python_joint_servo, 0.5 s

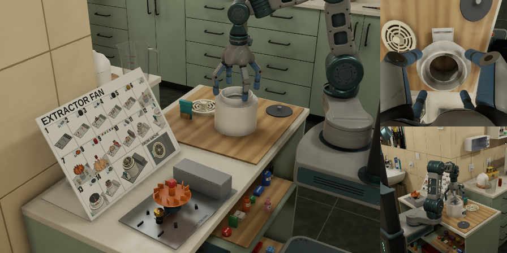R joints 65 -84 6 110 0 64 -119, 449 -43 157, 0 0 -100, -74 67 0, 125, tips 0 -72 158, 72 0 158, 0 72 158, -72 0 158. Torso joints 521. Base. Camera -175 1287 797, 46 -75 -47, -86 -51 -1
arm.servo_j([1.142, -1.468, 0.103, 1.917, 0.001, 1.118, -2.077])
arm.gripper.move(0.125)
arm.move_thumb(0.000, -0.072, 0.158)
arm.move_index(0.072, 0.000, 0.158)
arm.move_middle(0.000, 0.072, 0.158)
arm.move_ring(-0.072, 0.000, 0.158)
torso.move(0.521)
base.move(0.000, 0.000, 0.000)

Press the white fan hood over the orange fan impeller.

arm.servo_j([1.213, -1.541, 0.149, 1.882, 0.001, 1.105, -2.075])
arm.gripper.move(0.128)
arm.move_thumb(0.000, -0.073, 0.157)
arm.move_index(0.074, 0.000, 0.157)
arm.move_middle(0.000, 0.074, 0.157)
arm.move_ring(-0.073, 0.000, 0.158)
